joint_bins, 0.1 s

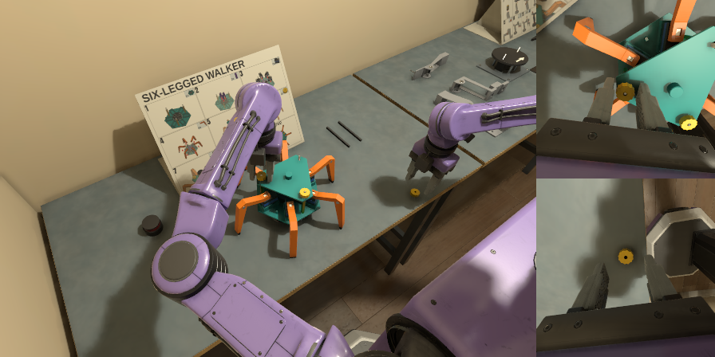R joints 122 80 47 137 -66 -95 -8, 351 -276 56, 0 0 -100, -100 -3 0, 50. L joints 84 25 104 82 -53 -126 -121, 554 91 136, 0 0 -100, -66 -75 0, 32. Torso joints 695. Base. Camera 100 361 745, 54 -34 -77, -55 -83 -2

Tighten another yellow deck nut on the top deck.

130 128 129 128 131 125 129 136 136 129 119 128 132 135 168 87 125 128 128 128
